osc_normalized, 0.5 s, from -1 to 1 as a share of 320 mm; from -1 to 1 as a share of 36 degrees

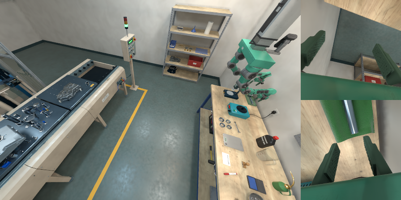R 512 -50 100, 1 9 -100, 100 -1 0, 50. L 483 258 186, -1 19 -98, -100 -8 0, 104. Base. Camera -797 -1562 1299, -18 60 -78, 94 33 3

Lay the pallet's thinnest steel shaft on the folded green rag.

[-0.070, -0.157, 0.261, -0.275, 0.011, -0.068, -1.00, 0.000, 0.000, 0.000, 0.000, 0.000, 0.000, -0.99, 0.000, 0.000, 0.000]
